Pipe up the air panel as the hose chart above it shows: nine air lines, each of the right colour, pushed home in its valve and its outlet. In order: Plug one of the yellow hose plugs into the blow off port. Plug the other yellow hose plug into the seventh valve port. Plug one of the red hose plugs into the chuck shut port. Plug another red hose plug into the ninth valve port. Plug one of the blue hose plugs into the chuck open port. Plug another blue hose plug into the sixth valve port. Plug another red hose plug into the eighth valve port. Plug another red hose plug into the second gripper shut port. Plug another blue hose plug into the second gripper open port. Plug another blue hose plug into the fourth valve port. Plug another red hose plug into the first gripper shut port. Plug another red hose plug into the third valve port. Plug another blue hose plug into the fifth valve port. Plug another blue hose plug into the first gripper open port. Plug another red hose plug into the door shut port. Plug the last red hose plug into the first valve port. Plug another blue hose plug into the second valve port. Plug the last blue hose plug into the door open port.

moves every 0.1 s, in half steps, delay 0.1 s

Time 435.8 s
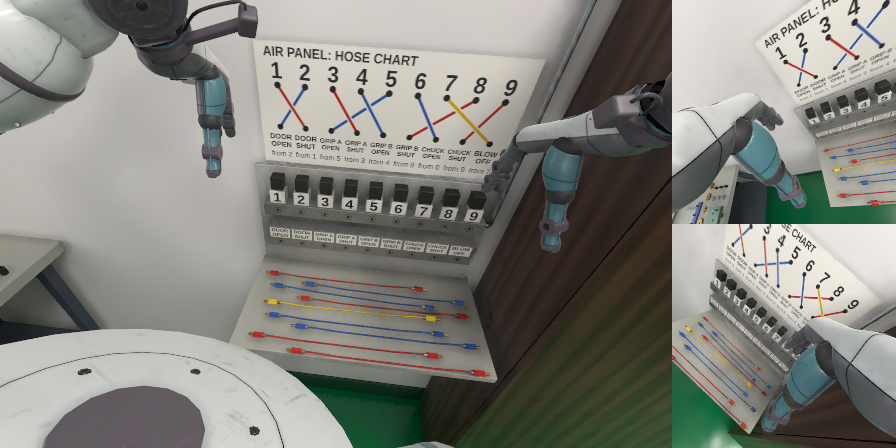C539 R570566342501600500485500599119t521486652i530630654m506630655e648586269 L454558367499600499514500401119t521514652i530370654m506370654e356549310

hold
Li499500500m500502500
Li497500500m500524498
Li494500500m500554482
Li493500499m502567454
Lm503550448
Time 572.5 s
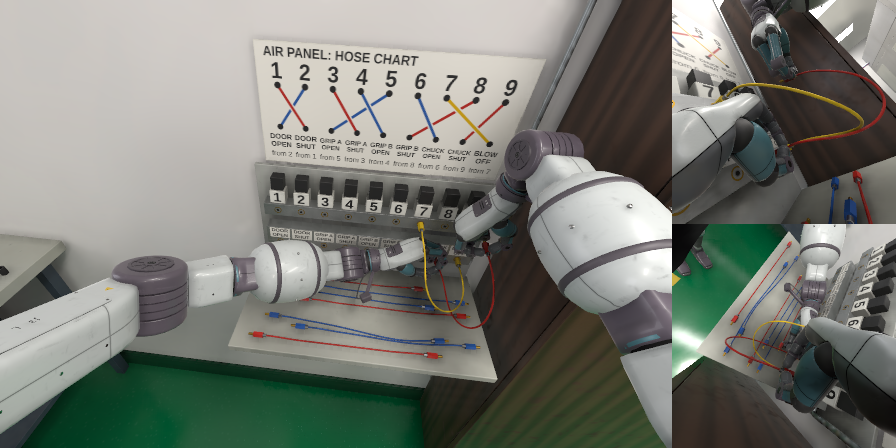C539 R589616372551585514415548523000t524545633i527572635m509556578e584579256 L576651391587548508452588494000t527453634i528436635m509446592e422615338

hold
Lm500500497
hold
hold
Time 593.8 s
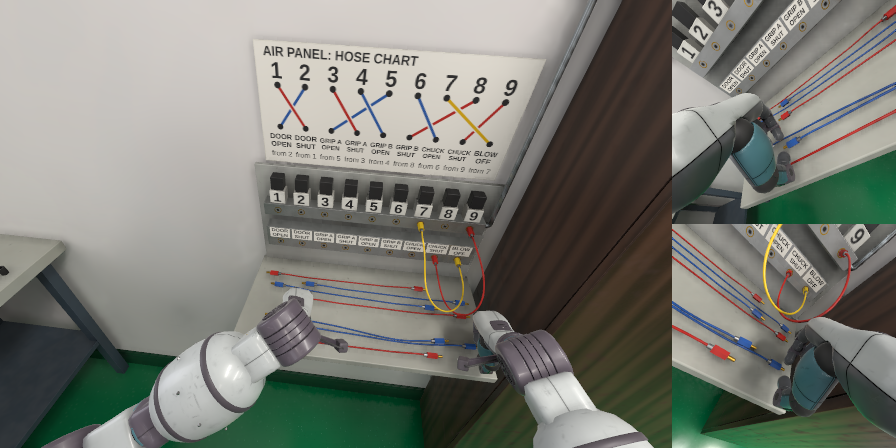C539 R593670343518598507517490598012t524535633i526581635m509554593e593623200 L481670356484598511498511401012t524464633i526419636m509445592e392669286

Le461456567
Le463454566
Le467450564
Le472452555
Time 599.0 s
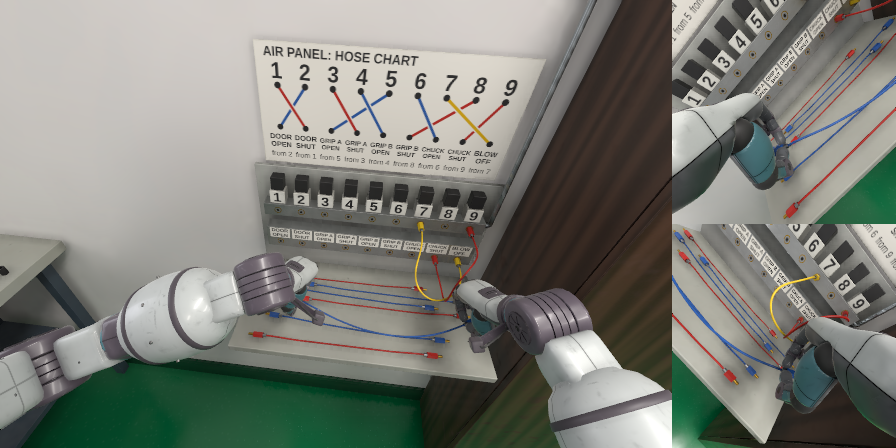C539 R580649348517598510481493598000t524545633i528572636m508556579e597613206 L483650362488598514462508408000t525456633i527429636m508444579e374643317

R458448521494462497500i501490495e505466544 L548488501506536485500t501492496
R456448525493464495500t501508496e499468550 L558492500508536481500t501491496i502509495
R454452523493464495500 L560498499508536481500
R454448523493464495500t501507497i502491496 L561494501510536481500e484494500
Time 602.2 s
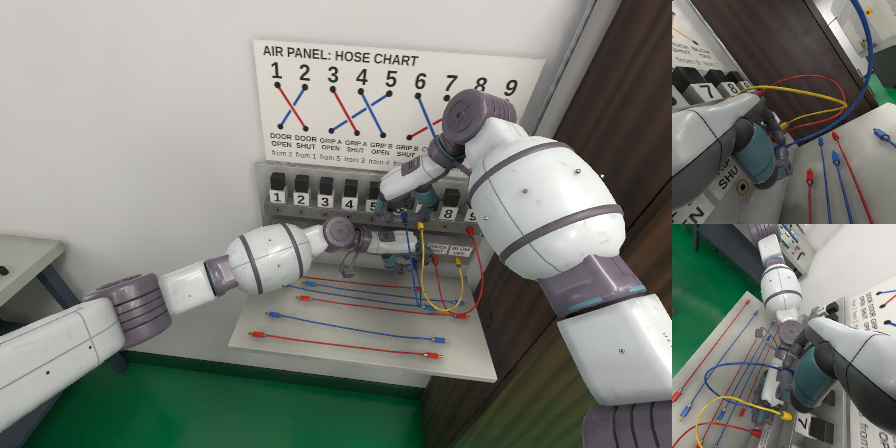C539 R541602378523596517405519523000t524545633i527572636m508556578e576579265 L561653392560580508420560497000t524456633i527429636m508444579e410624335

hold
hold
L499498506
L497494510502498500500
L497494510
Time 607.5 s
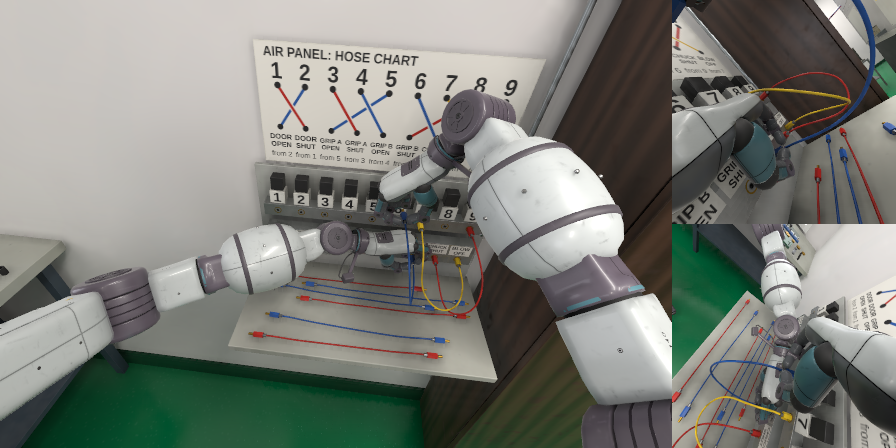C539 R541603379523596517405519523000t524545633i527572636m508556578e576579265 L559652393560579516421561497004t526459634i527426636m508444579e404622336

Lt499499500m500500507
L500498500498502500500m500500507
Lt499498500m500500507
L500500500m500501506
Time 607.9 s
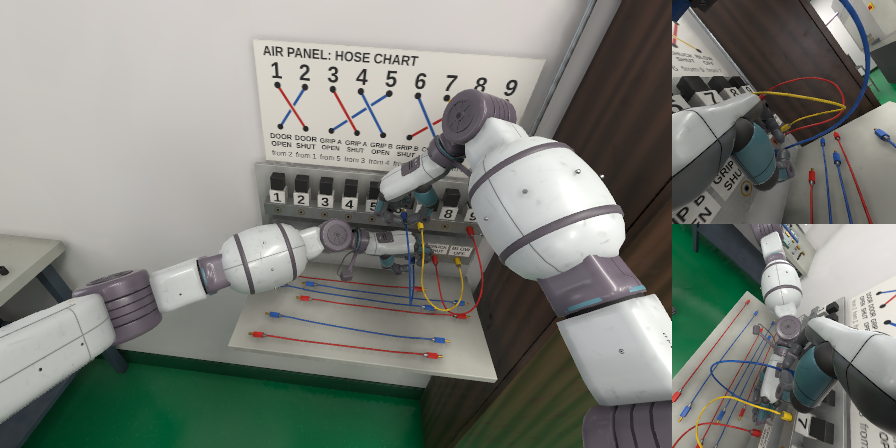C539 R541602379523596517405519523000t524545633i527572636m508556578e576579265 L559652391560579512420561497005t525460634i526424636m508445586e405623336

Rt500504498m500499501 Lt499498500i500502500m500501506
Lt500495500i501506500
hold
Lt500496500i501506500
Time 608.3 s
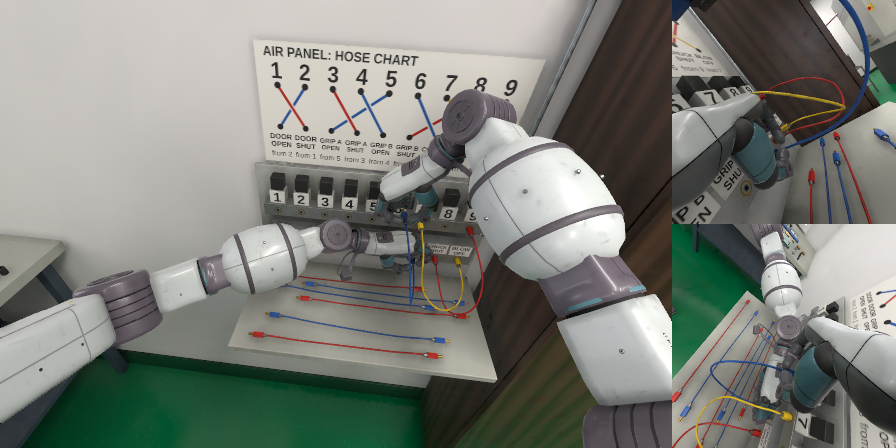C539 R541602379523596517405519523000t524545633i527572636m508556579e576579265 L559652391560579512420561498000t524456634i527427636m508446593e405623336

Lt500497500i501506500
L502498502500498502500t500497500i501506500
Lt500496499i501506499
L501498508500500500500t499495499i500505498
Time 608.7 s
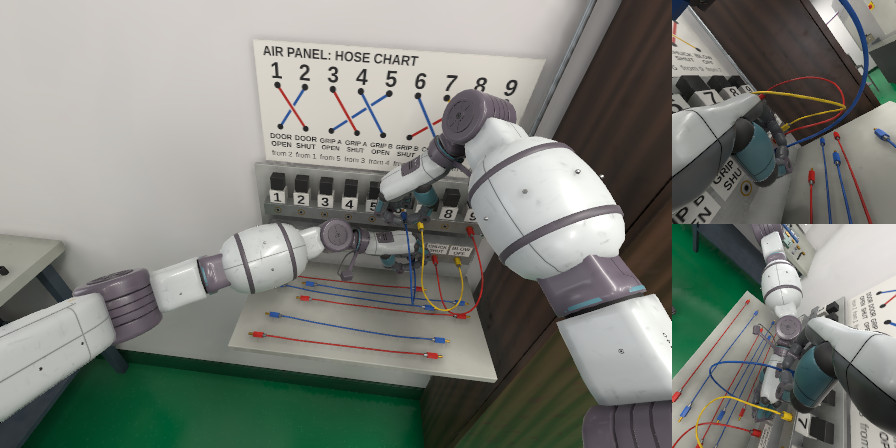C539 R541602379523596517405519523000t524545633i527572636m508556579e576579265 L559652391559580512420560497000t525453634i528434636m508446593e405623336

L499502512
L500502520t499498498i500502498
L497500528t500495497i501506497m500500497
L496502535t500492495i502508495m500501496
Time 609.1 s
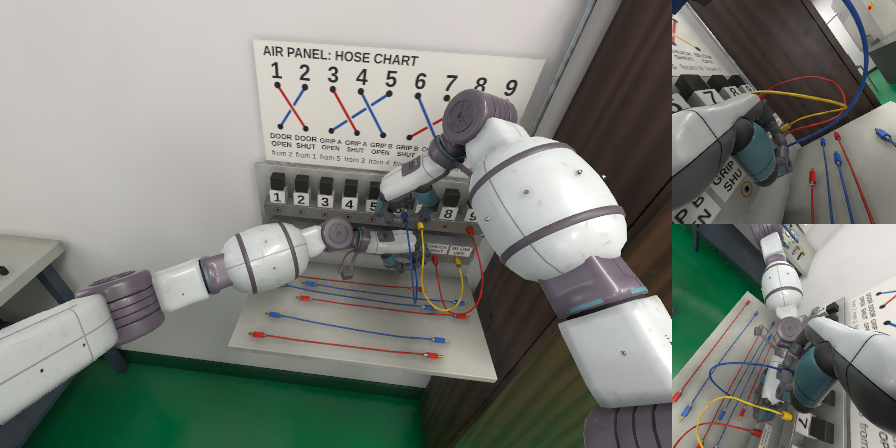C539 R541602378523596517405519523000t524545633i527572636m508556579e576579265 L560652392560580511420560497000t526453634i528435636m509446593e407623336

L494502539t499490495i502509495
L492502539t499493497i501506497m500500496
Lt498495498i500503498m500500496
hold
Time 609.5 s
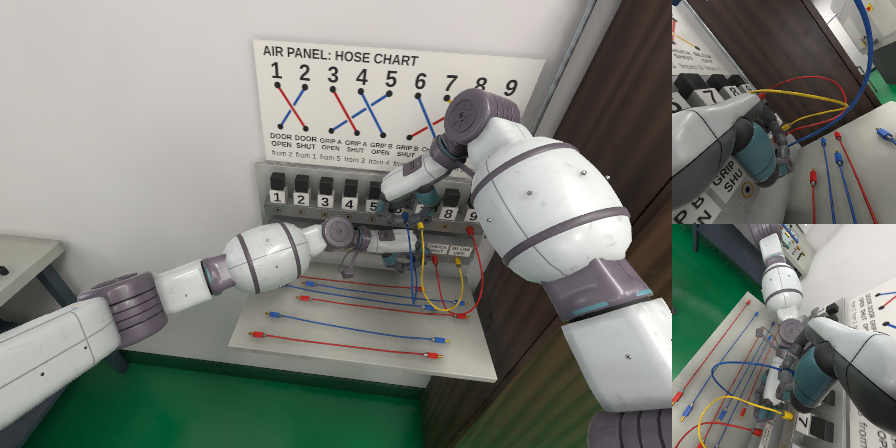C539 R542601377523596517405519523000t524545633i527572636m508556579e576579265 L560652392560579511420560498000t527454633i529436635m509446588e408624335

Lm500499498
hold
hold
L492500537
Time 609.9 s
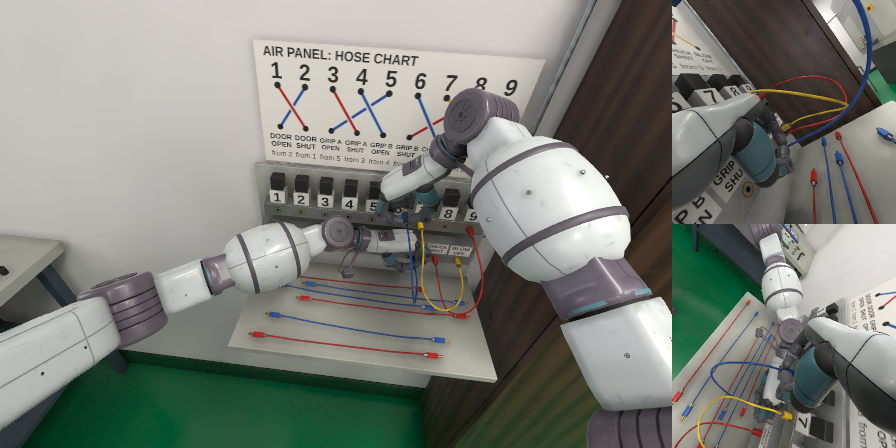C539 R541602377523596517405519523000t524545633i527572636m508556579e576579265 L560652393560579511420560498000t527454633i529436635m509446585e408624335

L492498537
hold
L493502529
hold
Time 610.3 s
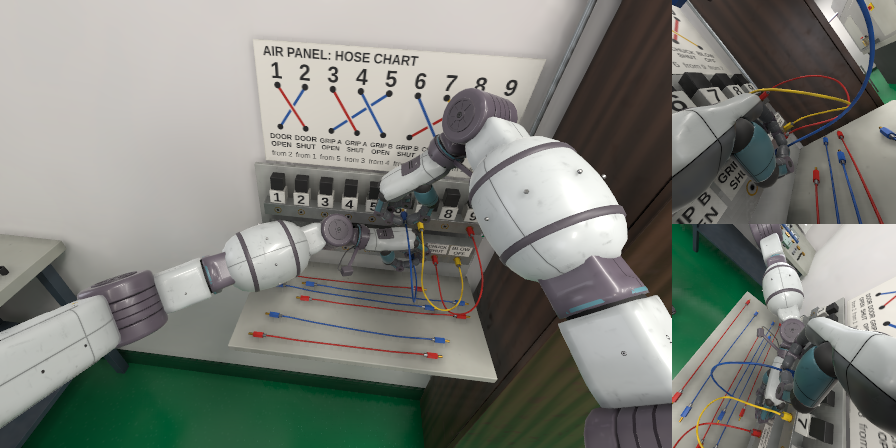C539 R541602378523596517405519523000t524545633i527572636m508556579e576579265 L560651394560579511420560498000t527454633i528436635m509445585e408623336

hold
Lm500500501
L495502525t498497499i500500499m500500503
L494500521t497502500i499494500m500500506
L494500515t497504500i498490500m500500507
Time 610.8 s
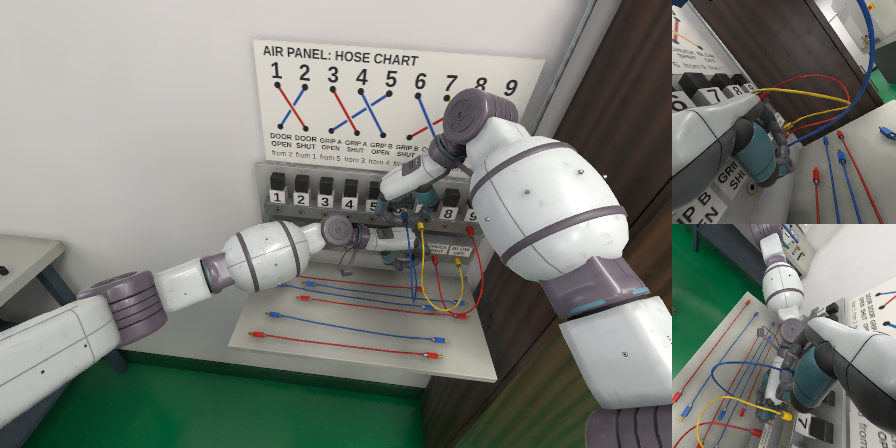C539 R541602378523596517405519523000t524545633i527572636m508556579e576579265 L560651394560579511420560498000t527454633i528435635m509446587e408623336

L495496511t497505501i498490501
L494494505t497506501i498490502
L495494494t499503500i499495501
L493492487t500501500i500499500
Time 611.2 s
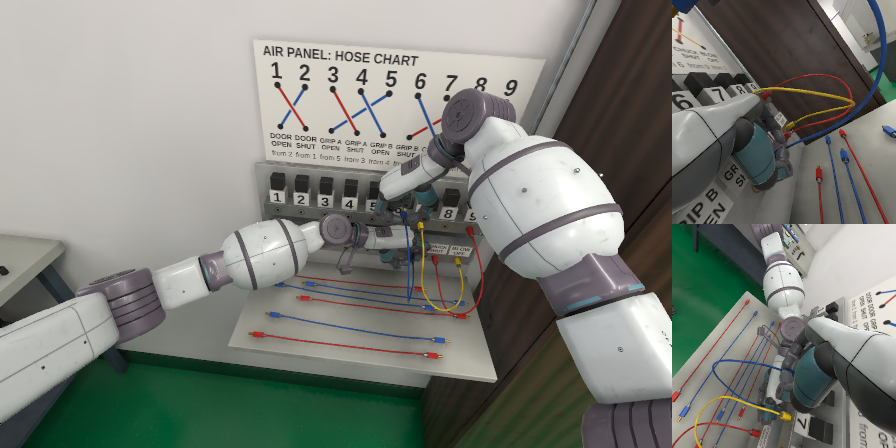C539 R541602379523596517405519523000t524545633i527572636m508556579e576579265 L559651395560579512420560497003t524459633i526424635m509446593e407623336

L483480488i500501500
L470472487e457482511
L452474485i500501500e439482511
L437480479e424486504
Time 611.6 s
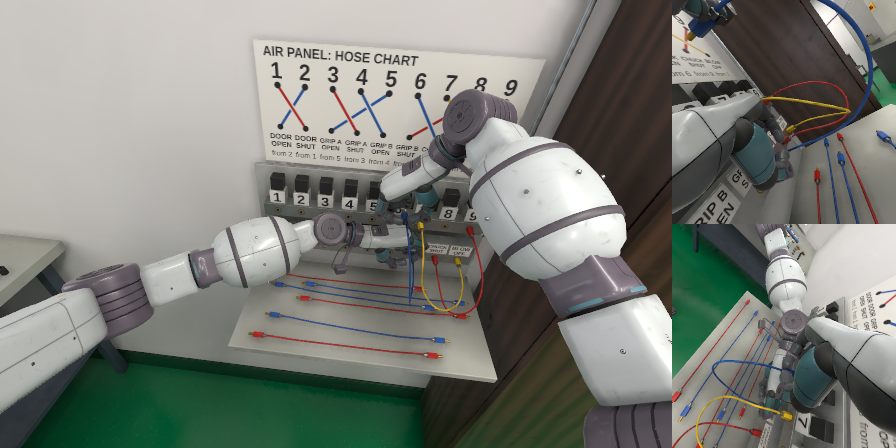C539 R542602378523596517405519523000t524545633i527572636m508556579e576579265 L555647392559580512420560497004t524459633i526424635m509446593e401621337

L424490468e409492498
L419492457500500498500e401492493
L417496441
R500500500 L420500432498500500500
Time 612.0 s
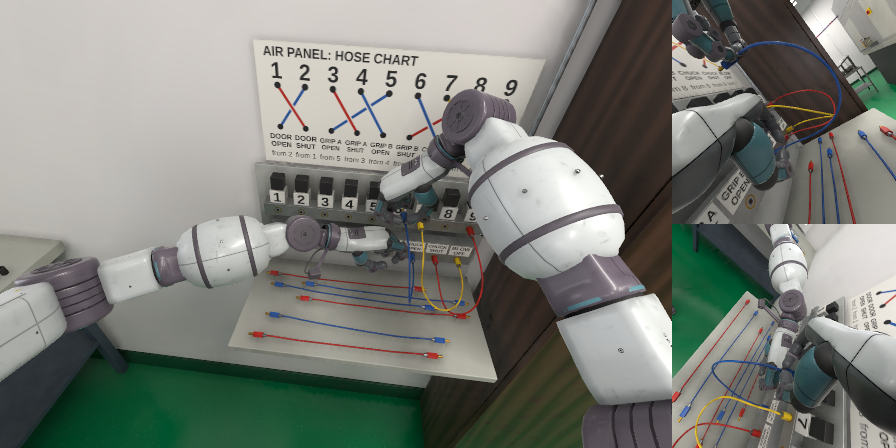C539 R541602379523596517405519523000t524545633i527572636m508556579e576579265 L539645385560579513420560497004t524459633i526425635m509446593e383618338

R499508506 L429502435498496502500
R497518512 L438506444496490504500
R496534521 L451510457493484507500
R495542527 L465514472493478507500
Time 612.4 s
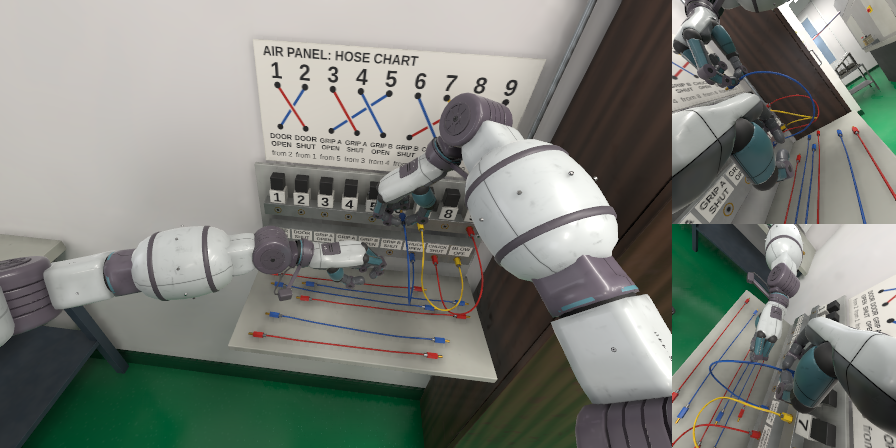C539 R541605380523596517405519523000t524545633i527572636m508556579e575580266 L524646372557581515420559491004t524459633i527425635m509446593e364615334

R496548533498500500500 L472516481493474509500e488580445
R498550536 L470516483491468511500e497592436
R502550538496500500500t500505498 L466516484491464511500e503586435
R506548536494502501500i501494497 L464518482491462511500e505576439
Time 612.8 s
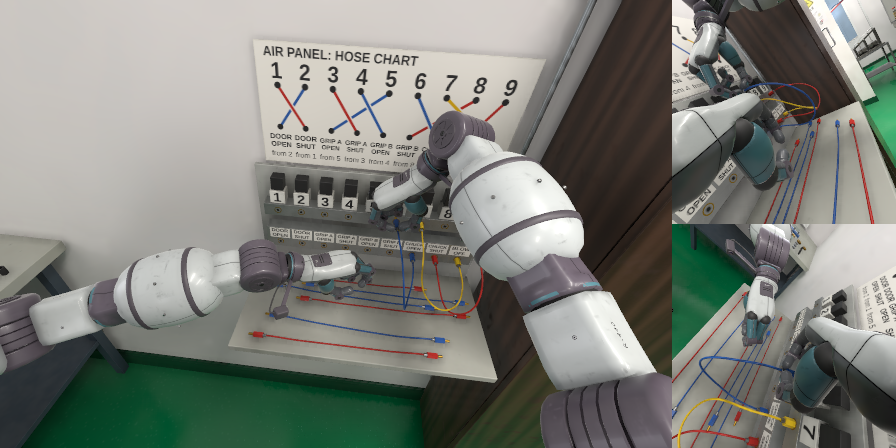C539 R540615387523596515404519523000t524545633i527572636m508556579e570582270 L517649369548585520420552472004t524459633i527425635m509446593e360629324

R511540531494502501500t500506497 L464518484491462511500e510564447
R513534529494502499500t500507496i501493496 L466518484491462513500e515556454
R511530523494502499500t501508496i502492496 L468520481491464513500e520550460
R508522517t501509496i502491495 L468518481493464513500e522544463
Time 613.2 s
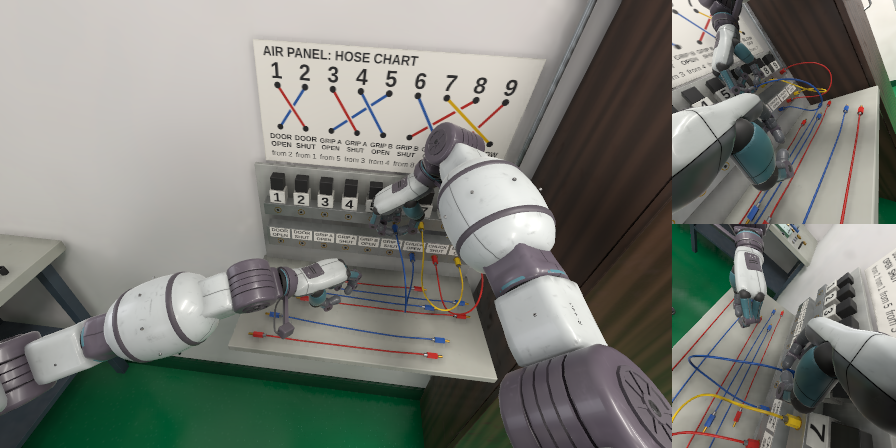C539 R542623393522597510405520523000t523545632i527572636m508556579e562582276 L509653365536590525427544448004t524459633i527425635m509446593e361642313

R505514510498500500500i502490495 L466520484491464513500
L468518481491464513500
R500500502 L466520482492462515500
L468520481492464515500
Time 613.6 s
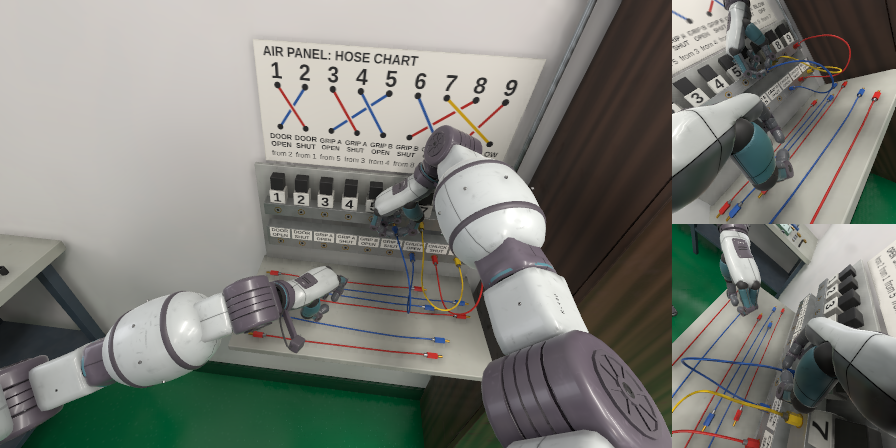C539 R543626395522597508405520523000t523545633i527572636m508555579e558581280 L501656362522594527440535428004t524459633i527425635m509446593e365650306

L468520483492464515500
L468522483490464515500
L468522483490464515500
L468520483492464515500
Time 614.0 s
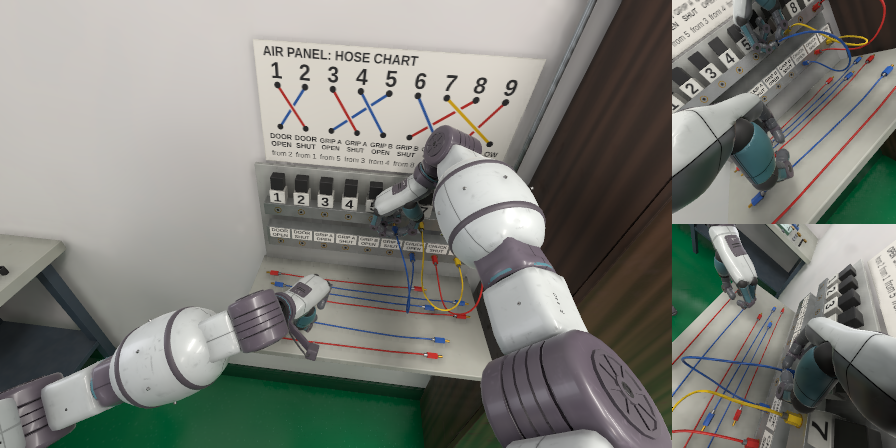C539 R543626395522597508405520523000t523545633i527572636m508555579e558581280 L493661359507597524458525413004t524459633i527425635m509446593e371656301

L468520483492464515500e539516490
L468522483489464513500e537514492
L468520485489464513500
L470520485489466513500
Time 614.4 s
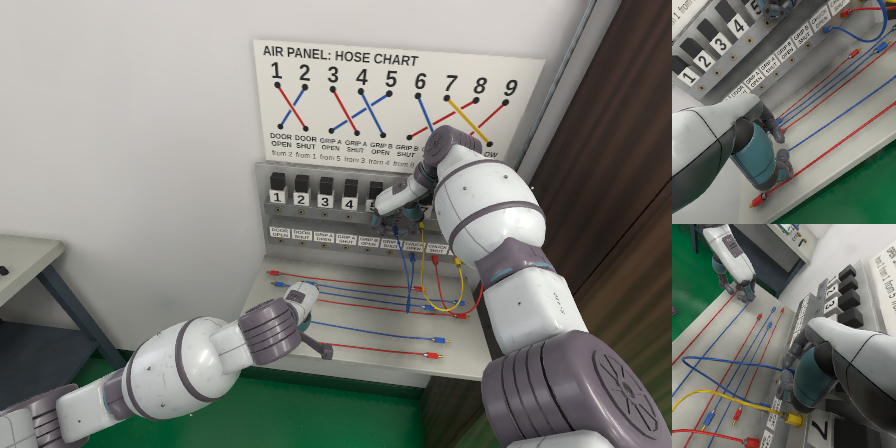C539 R543626395522597508405520523000t523545633i527572636m508555579e558581280 L485665356495598518481517403004t524459633i527425635m509446593e378660298

L474516487491472513500
L483512490493480511500
L491508493495488509500
L498506496
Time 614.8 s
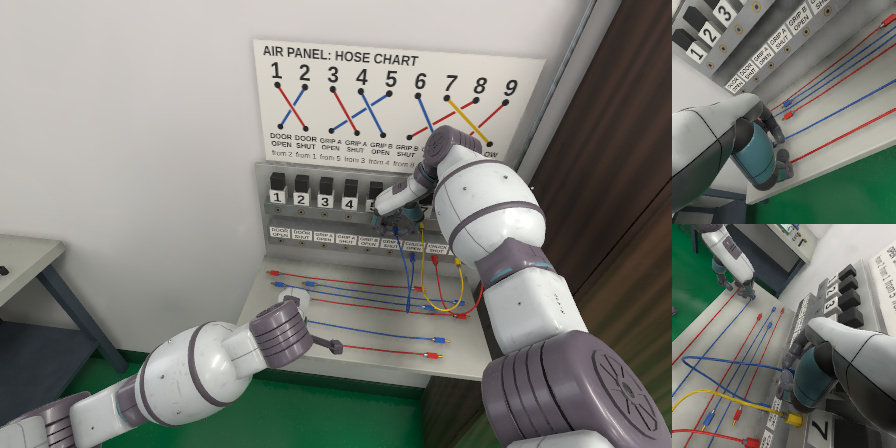C539 R543626395522597508405520523000t523545633i527572636m508555579e558581280 L480667353486598511498511401004t524459633i527425635m509446593e383662296

L500502500
hold
hold
R504496500
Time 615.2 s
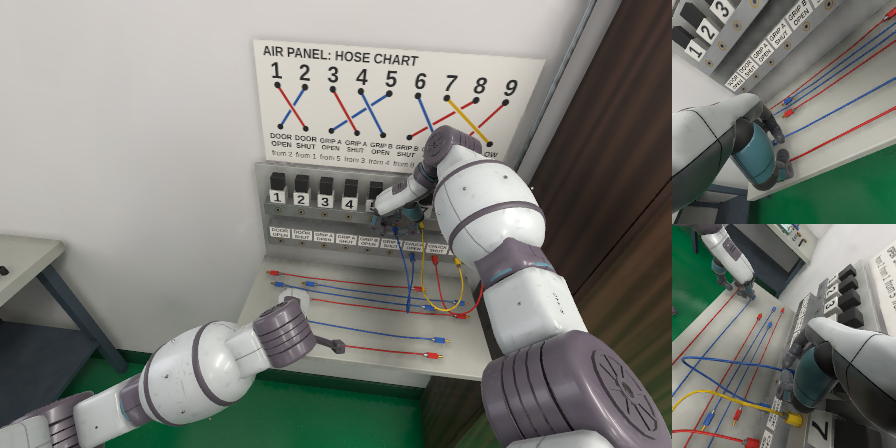C539 R543626395522597508405520523000t523545633i527572636m508555579e558581280 L479668353484598510499510401004t524459633i527425635m509446593e385662296

R506492501500502500500
R507492505
R503496508
hold
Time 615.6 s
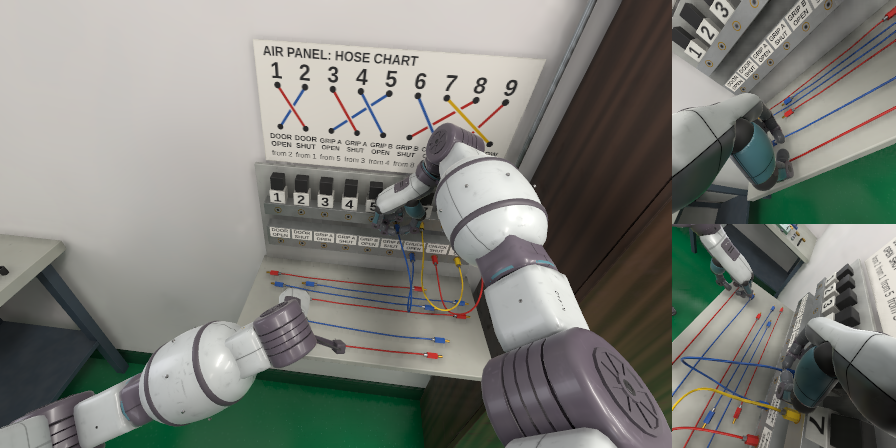C539 R544625396522597508405520523000t523545633i527572636m508555579e558580280 L480668353484598510499510401004t524459633i527425635m509446593e385662296

hold
R500496502
R502494502
R502492502
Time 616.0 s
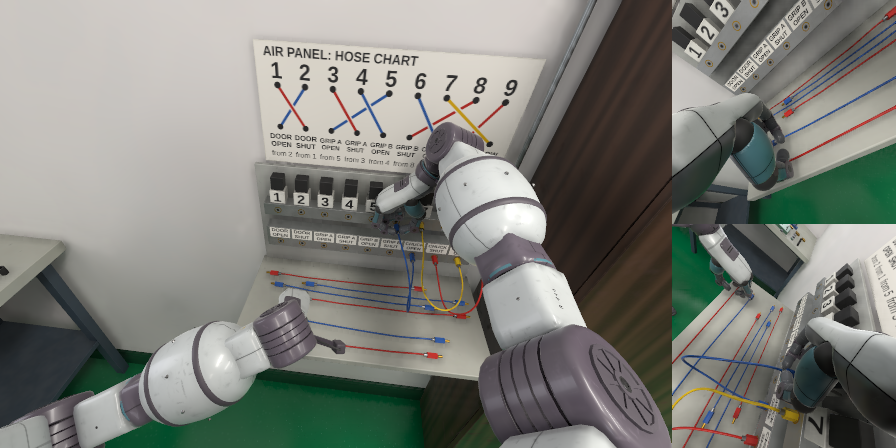C539 R544625396522597508405520523000t523545633i527572636m508555579e557580280 L479668353484598510499510401004t524459633i527425635m509446593e385662296

hold
R498500500
R498504500
R500508500
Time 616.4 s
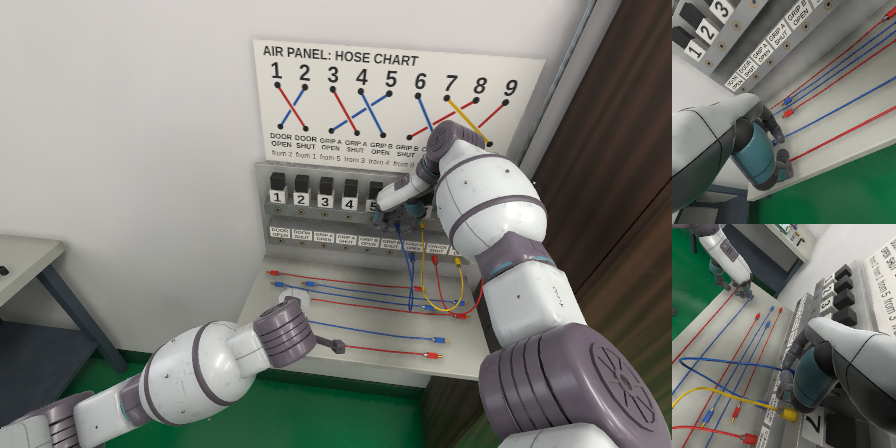C539 R544624396522597508405520523000t523545633i527572637m508555579e557580281 L479668353484598510499510401004t524459633i527425635m509446593e385662296

R500510502
R500508502
R498506502
R500502500
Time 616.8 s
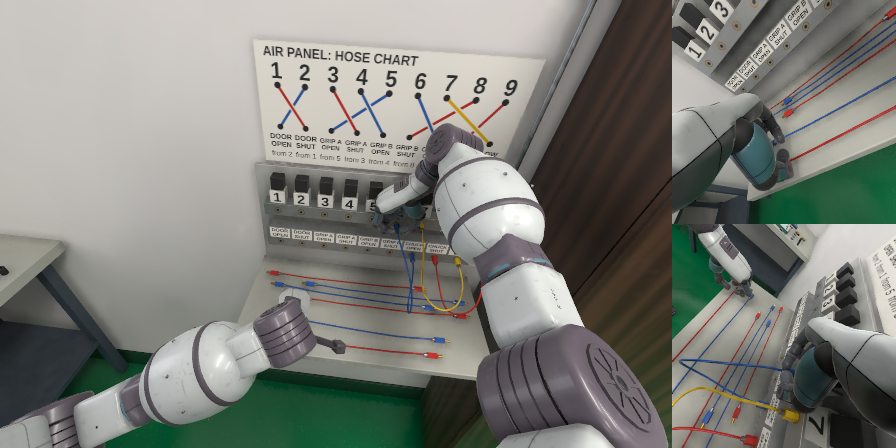C539 R544625396522597508405520523000t523545633i527571636m508555579e557580281 L479668353484598510499510401004t524459633i527425635m509446593e385662296

R500498502
R502492502
R500492502
hold
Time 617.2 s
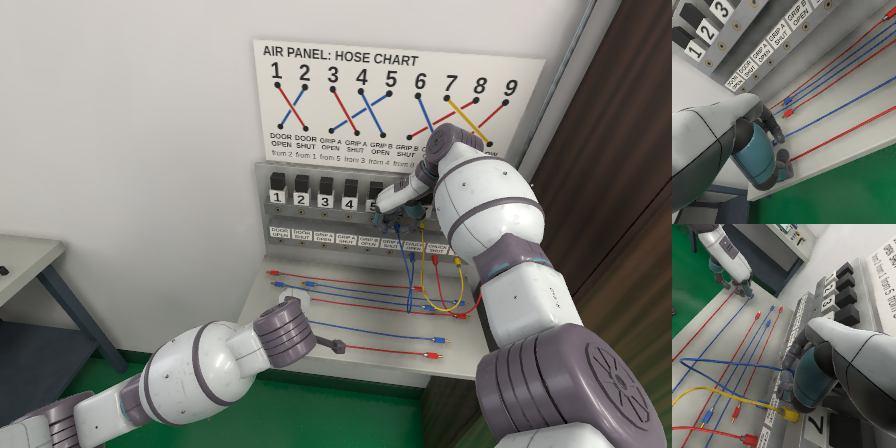C539 R544625396522597508405520523000t523545633i527571636m508555579e556580281 L479668353484598510499510401004t524459633i527425635m509446593e385662296

hold
hold
hold
hold
R500500504
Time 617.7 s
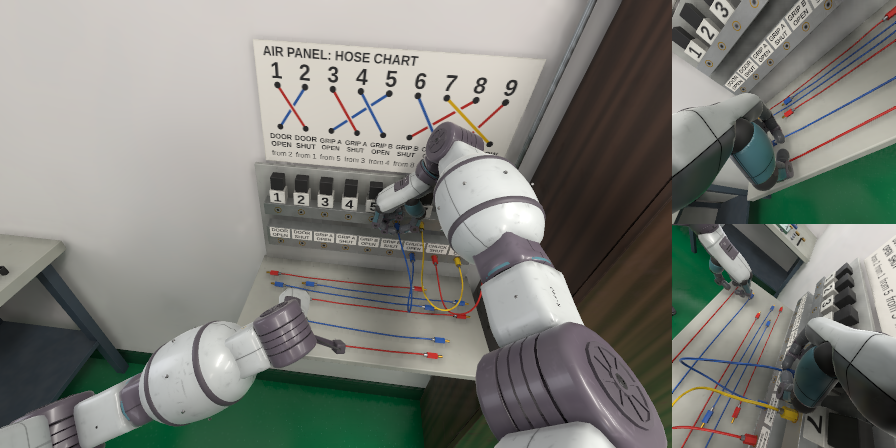C539 R544625396522597508405520523000t523545633i527571636m508556579e556580281 L479668353484598510499510401004t524459633i527425635m509446593e385662296

R501500506
hold
hold
hold
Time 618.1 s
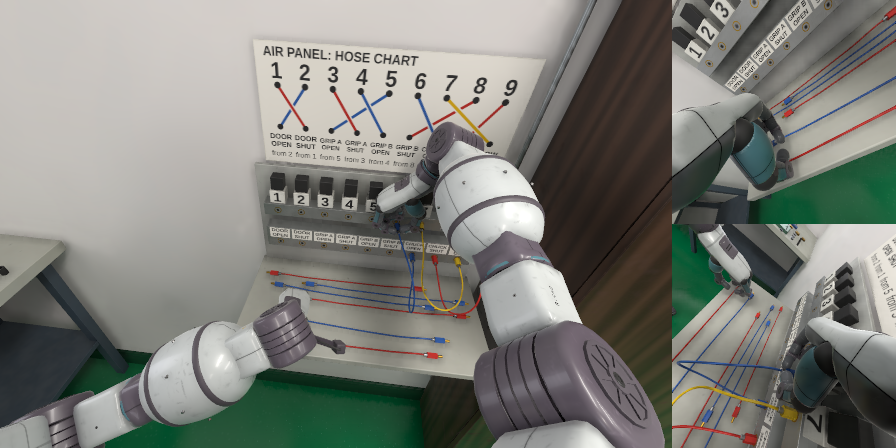C539 R545625397522597508405520523000t523545633i527571636m508555579e556580281 L479668353484598510499510401004t524459633i527425635m509446593e385662296

R499500506
R499498508504500500500t503514493i503487492
R497496510506498499500t503517491i503484490
R497494508512498499500t503518491i503483490
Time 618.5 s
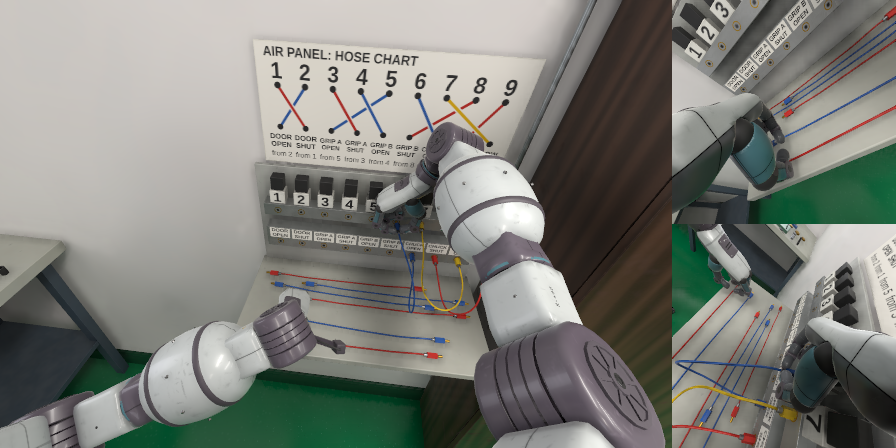C539 R545625397522597510405520524000t525545633i529571636m508555579e556580281 L479668353484598510499510401004t524459633i527425635m509446593e385662296

R495494509516496498500
R497494508520496498500
R497492508518496498500
R499492508512498501500
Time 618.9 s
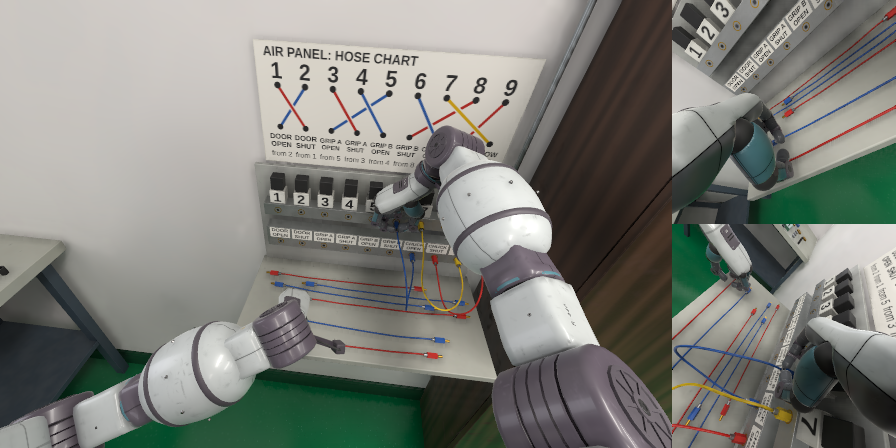C539 R544624398524595520404519523000t525545633i527571637m508555579e561583277 L479668353484598510499510401004t524459633i527425635m509446593e385662296

hold
hold
R499498506502500500500
hold
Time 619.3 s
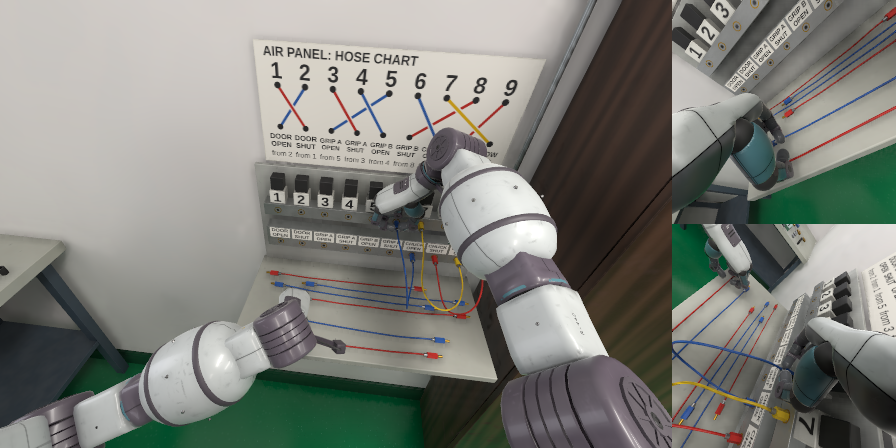C539 R544623399523594524404518523000t525545633i527571637m508555579e563585275 L479668353484598510499510401004t524459633i527425635m509446593e385662296

L500502500
hold
Rt501513493i503486491
R500498504t500505498i501495497
